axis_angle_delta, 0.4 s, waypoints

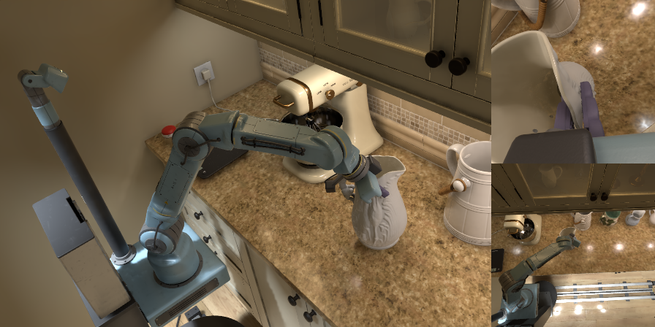R 502 -472 234, 51 -31 -80, -56 -83 -4, 9. Base. Camera -129 -1070 1036, 35 71 -61, 80 -56 -20

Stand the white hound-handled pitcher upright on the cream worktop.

position: 13.2 7.6 0.1; rotation: 0.88 -0.47 0.06 0.8; gripper: 0.0
base: 0.0 0.0 0.0
